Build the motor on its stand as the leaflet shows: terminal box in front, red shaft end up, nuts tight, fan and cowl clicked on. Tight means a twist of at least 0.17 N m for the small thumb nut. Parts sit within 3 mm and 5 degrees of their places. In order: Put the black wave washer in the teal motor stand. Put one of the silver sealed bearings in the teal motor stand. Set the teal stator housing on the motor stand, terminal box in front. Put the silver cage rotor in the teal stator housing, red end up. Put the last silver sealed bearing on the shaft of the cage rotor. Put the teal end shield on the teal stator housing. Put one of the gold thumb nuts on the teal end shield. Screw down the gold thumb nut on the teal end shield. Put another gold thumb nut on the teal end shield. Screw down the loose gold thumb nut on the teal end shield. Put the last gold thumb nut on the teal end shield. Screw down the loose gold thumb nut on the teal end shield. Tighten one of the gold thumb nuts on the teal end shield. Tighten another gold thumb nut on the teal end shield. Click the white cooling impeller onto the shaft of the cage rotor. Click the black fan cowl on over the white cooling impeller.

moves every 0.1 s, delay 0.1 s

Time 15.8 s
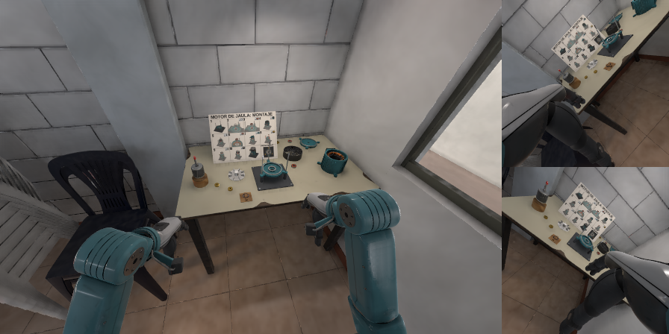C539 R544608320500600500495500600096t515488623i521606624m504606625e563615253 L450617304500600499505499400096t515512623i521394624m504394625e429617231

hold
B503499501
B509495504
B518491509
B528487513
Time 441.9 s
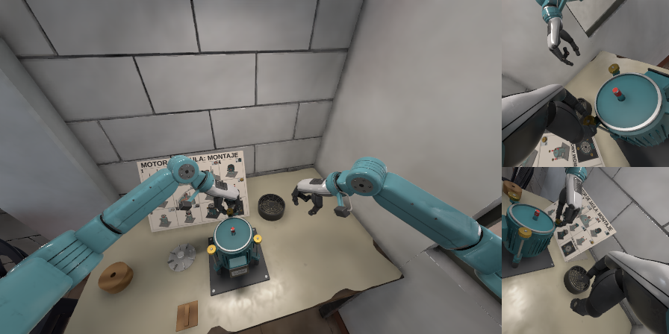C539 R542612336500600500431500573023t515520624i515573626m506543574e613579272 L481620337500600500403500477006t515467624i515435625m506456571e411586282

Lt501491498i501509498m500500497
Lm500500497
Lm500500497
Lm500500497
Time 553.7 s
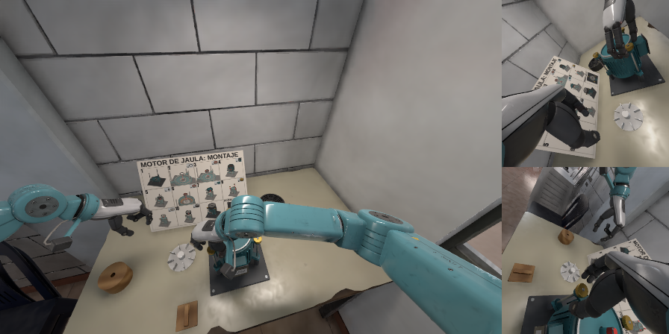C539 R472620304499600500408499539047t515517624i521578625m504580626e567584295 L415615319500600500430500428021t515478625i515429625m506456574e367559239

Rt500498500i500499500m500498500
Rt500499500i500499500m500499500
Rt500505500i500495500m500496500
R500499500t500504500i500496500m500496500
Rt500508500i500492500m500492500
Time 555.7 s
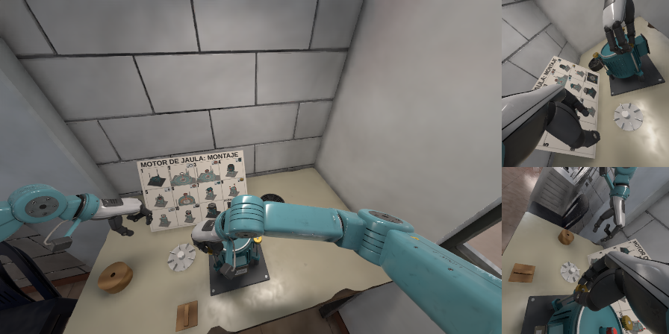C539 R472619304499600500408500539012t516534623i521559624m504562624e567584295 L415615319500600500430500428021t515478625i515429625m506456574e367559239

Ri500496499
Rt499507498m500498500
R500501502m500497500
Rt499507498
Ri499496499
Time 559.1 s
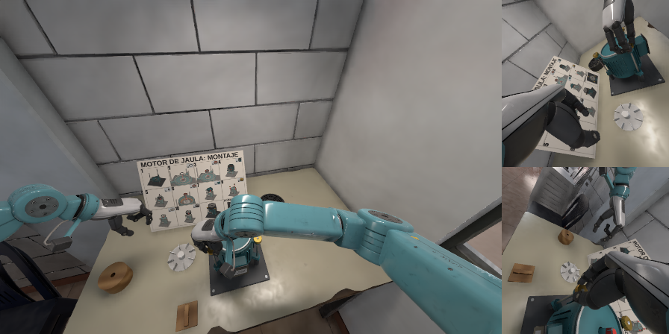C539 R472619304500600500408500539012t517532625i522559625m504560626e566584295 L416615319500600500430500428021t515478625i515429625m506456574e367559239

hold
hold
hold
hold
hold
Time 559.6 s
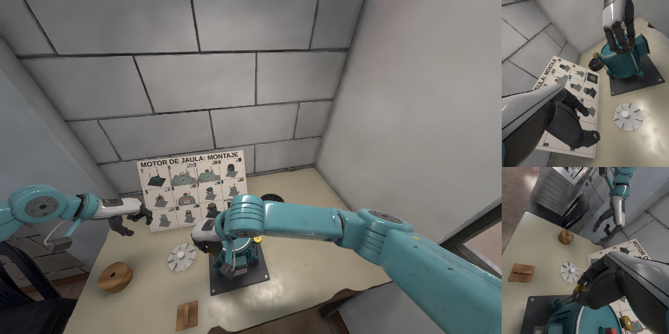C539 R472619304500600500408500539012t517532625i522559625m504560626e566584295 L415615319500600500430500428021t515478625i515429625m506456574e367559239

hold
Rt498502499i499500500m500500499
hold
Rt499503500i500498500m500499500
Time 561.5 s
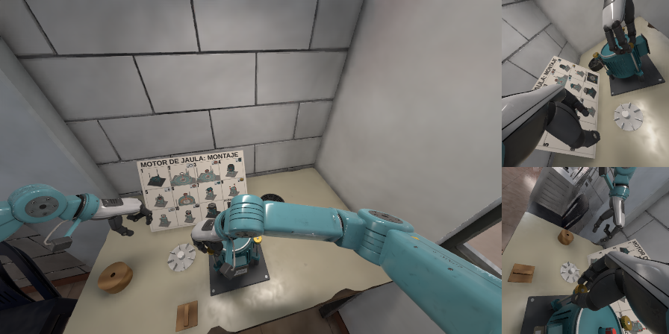C539 R472619304499600500408499539020t517528625i522563627m503564627e566584295 L415615319500600500430500428021t515478625i515429625m506456574e367559239

Rt499493499i499510499m500508499
Rm501508499
Rt498496499i499505499m501505499
hold
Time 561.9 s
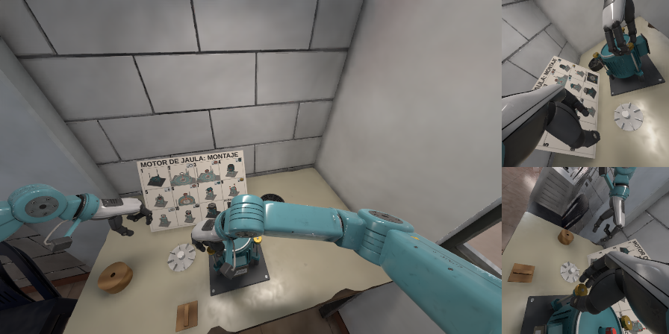C539 R472619304499600500408500539034t517522625i521572626m503571626e566584295 L415615319500600500430500428021t515478625i515429625m506456574e367559239

Rt499500500
hold
R500498500
R500494501
R500487501
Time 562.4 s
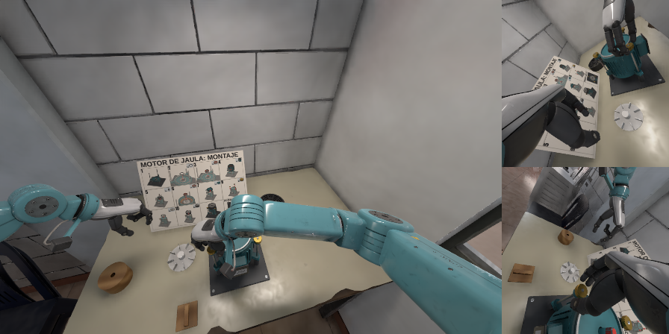C539 R472619304499600500408499539037t515521625i521572625m504573625e566584295 L415615319500600500430500428021t515478625i515429625m506456574e367559239

R500480500
R501483500
R501492500
hold
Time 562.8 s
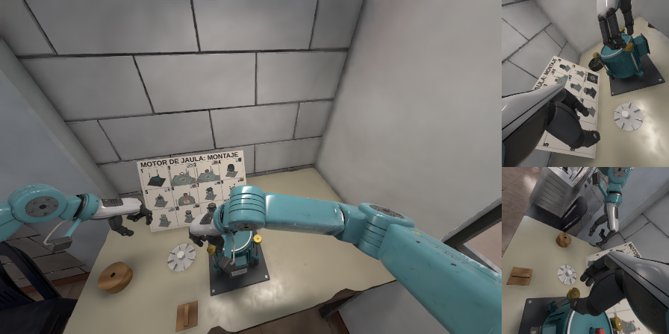C539 R472612305499600500408499539037t515521625i521573625m504573625e566581297 L415615319500600500430500428021t515478625i515429625m506456574e367559239

R500500500
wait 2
Rt500495501i500507502m500494497
Rt500484502i498518502m500481484
Rt500474500i496527499m501472464
Rt500473497i495525496m502480461
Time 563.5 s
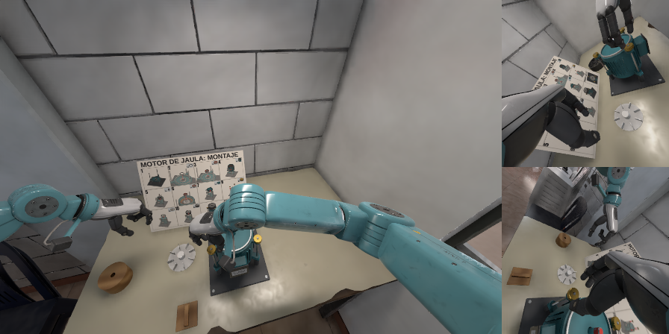C539 R472612305499600500408499539043t515515626i521581628m504564620e566580297 L415615319500600500430500428021t515478625i515429625m506456574e367559239

Rm501492469
Rm501498487
Rm500498493
Rm500499496
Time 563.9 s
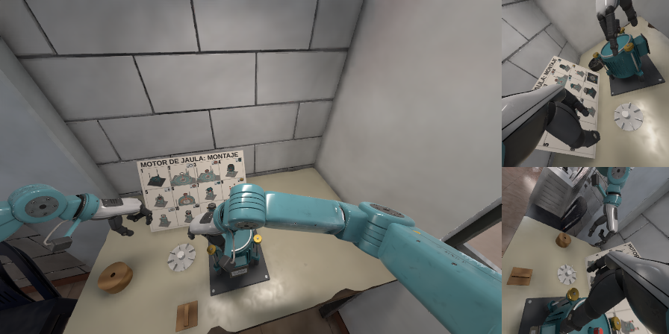C539 R472612305499600500408499539071t515489623i516605624m506544578e566580297 L415615319500600500430500428021t515478625i515429625m506456574e367559239

Rm500500497
hold
hold
R500501501500505499500t500508502i500491502
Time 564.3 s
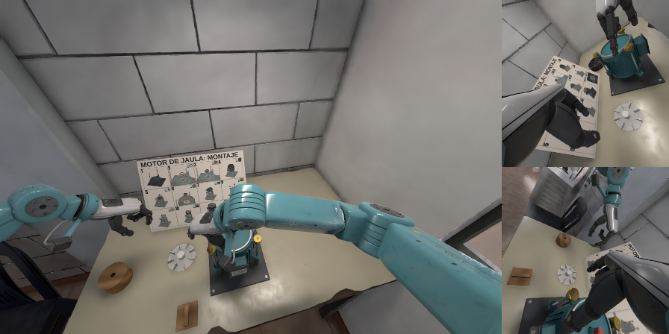C539 R472612305499600500408499539071t515488623i516606624m506543575e566580297 L415615319500600500430500428021t515478625i515429625m506456574e367559239

R500503502500509499500t500513502i500486502
R499505501500511500500t500516501i500484501
R500506500501511500500t500512500i500488500
R500507500501507500500t500509500i500489500
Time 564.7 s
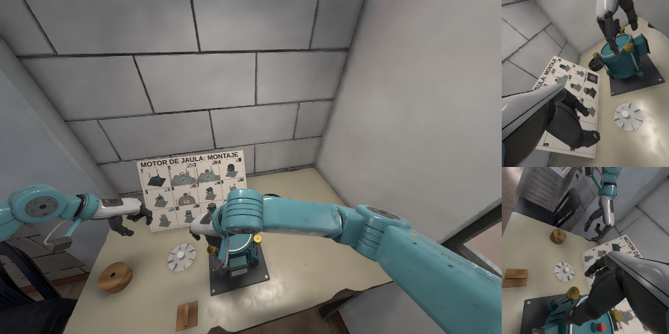C539 R472613305500600500413500550049t515503625i516590625m506543575e565582296 L416615319500600500430500428021t515478625i515429625m506456574e367559239

R500509500500503500500t500511500i500488500
R500510500t500512500i500488500
R500510500t500510500i500489500
R500508501t500509500i500495500
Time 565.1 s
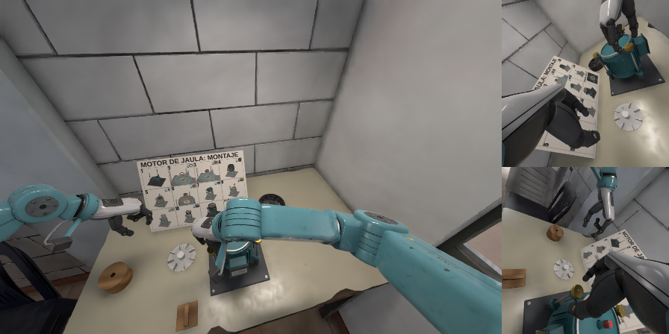C539 R472617305500600500416500554029t515515625i516575625m506543575e564584295 L415615319500600500430500428021t515478625i515429625m506456574e367559239

R500507500t500498500
R500504500t501508498i501489498m500500498
Rt500502500i499498500m500501500
Rt500506499i500496499
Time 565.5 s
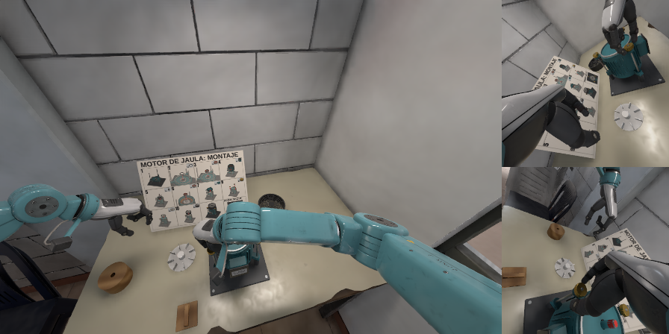C539 R472620305500600500416500554018t516522624i516567625m506543573e565586294 L415615319500600500430500428021t515478625i515429625m506456574e367559239

R500500500t501515497i501488497m500500498
Rt499500500i500503500m500500501
Rt499496501i499506501m500500501
Rt499494501i499507501
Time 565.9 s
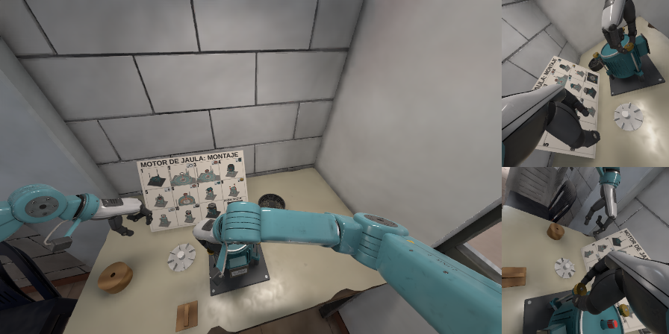C539 R472620305500600500416500554013t515527624i516566625m506544574e565586294 L416615319500600500430500428021t515478625i515429625m506456574e367559239

Rt500497501i499503501
Rt500499500
Rt500506500i500494500
Rt500507500
Ri500493500
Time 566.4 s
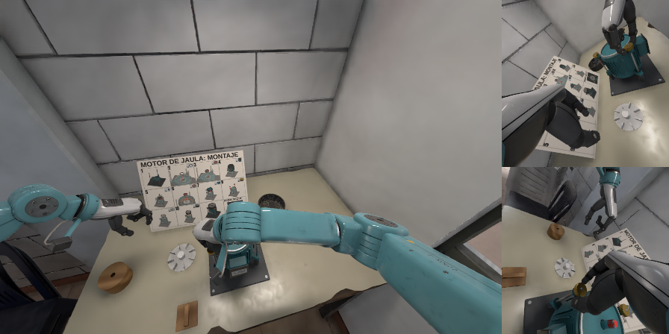C539 R472620305500600500416500554016t515525625i515568626m506544574e565586294 L415615319500600500430500428021t515478625i515429625m506456574e367559239

Rt500505500i500494500
Rt500502499i500497499
Rt501506498i501494498m500500498
Rt501509497i502491497m500500497
Rm500500497
Rt501510498m500500497
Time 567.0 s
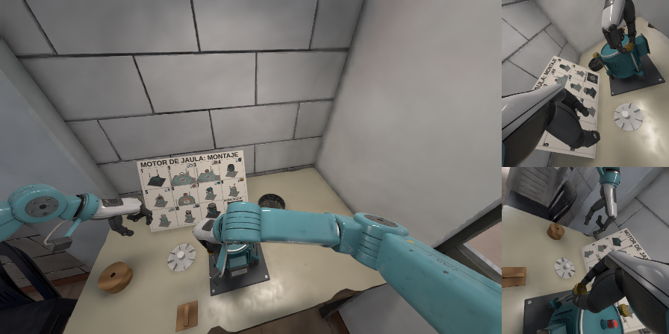C539 R472620305500600500416500554010t515529624i516564625m506544572e565586294 L416615319500600500430500428021t515478625i515429625m506456574e367559239

Ri501491498m500500497
Rt501509498m500500497
Rm500500497
hold
Rm500500497
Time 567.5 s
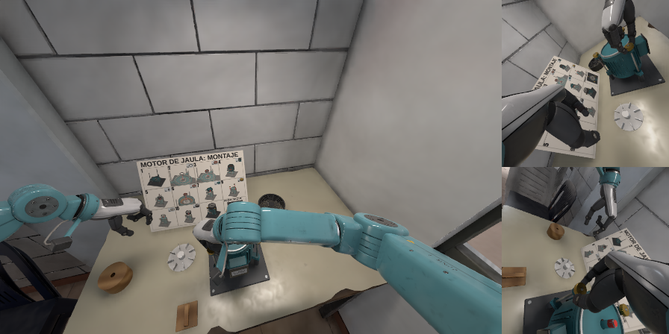C539 R472620305500600500416500554010t515529624i516564626m506544568e565586294 L415615319500600500430500428021t515478625i515429625m506456574e367559239

hold
Rm500500497
hold
Rt501511497i501489497m500501498
R500500499500501500500t502518495i503483494
R499500499500502500500t502519494i503481493
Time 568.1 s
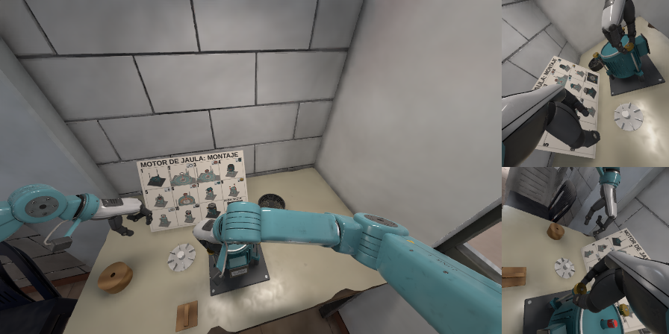C539 R472620305500600500416500554010t515529624i515564626m506545564e565586294 L415615319500600500430500428021t515478625i515429625m506456574e367559239

R499500499500506500500t502520494i503480493
R499500498500510500500t503520494
R498499498500515500500
R498499497500518500500
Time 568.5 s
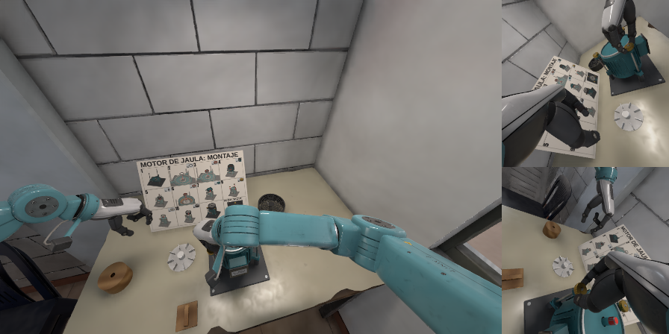C539 R472620305500600500421500561009t513530624i515563625m506545563e563587293 L415615319500600500430500428021t515478625i515429625m506456574e367559239

R498500498500519500500
R499500499500519500500e486504497
R499500499500519500500t506520493
R499500500500519500500t503517494
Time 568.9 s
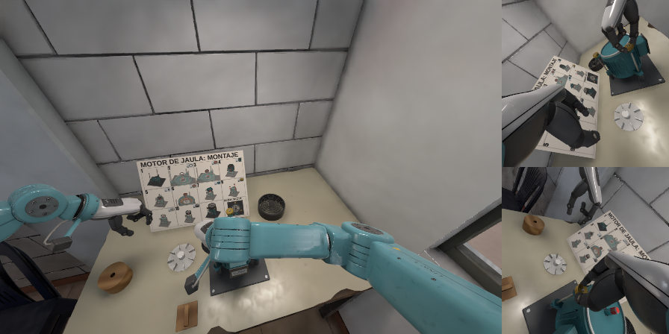C539 R471619305500600500440500580004t514533624i516560624m507545563e558589291 L415615319500600500430500428021t515478625i515429625m506456574e367559239

R499500500500519499500t503518494
R500501501500518499500i503484494
R501502501500512500500t500511497i502490497m500500499
Rt499507498i501492498
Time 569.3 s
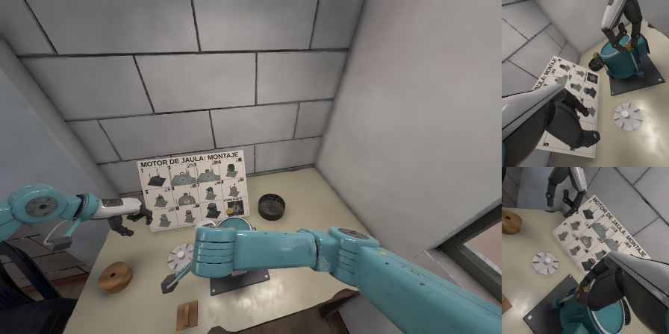C539 R471619305500600500463500593002t517535623i516559624m507545563e551591289 L415615319500600500430500428021t515478625i515429625m506456574e367559239

Rt499508497i501490497
Rt498510497i501489496
hold
R501500500500500500500i502488496
R501500500t499512496
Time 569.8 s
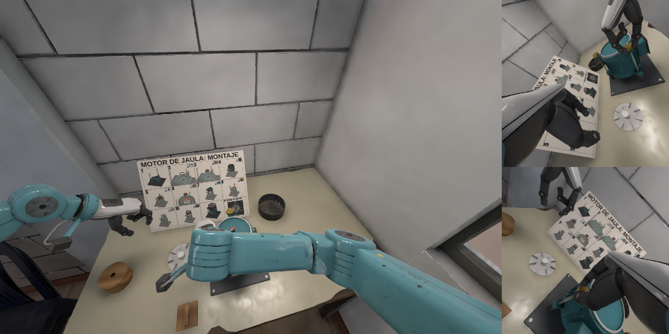C539 R470619305500600500467500594004t517533624i516560625m507545562e550592289 L416615319500600500430500428021t515478625i515429625m506456574e367559239

hold
Rt499512496
R500500500500500500500
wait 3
R500500500
hold
hold
